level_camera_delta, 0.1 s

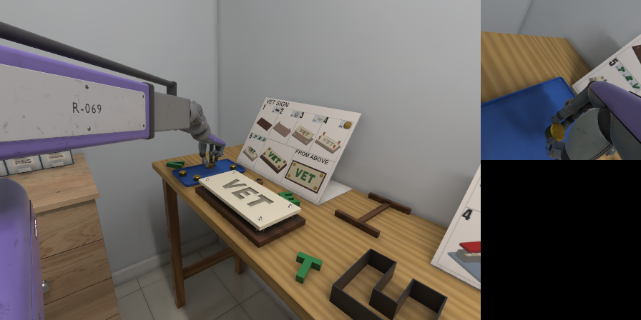R -104 342 851, 0 100 0, 52 0 85, 19, tips 16 30 122, 24 64 123, 7 64 123, -8 28 67, -16 30 58. Base. Camera 391, 1 36 93, 100 -2 0

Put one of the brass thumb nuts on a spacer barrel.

R500500500500500500484t501515495i499493498m499493497r500500497l500501500
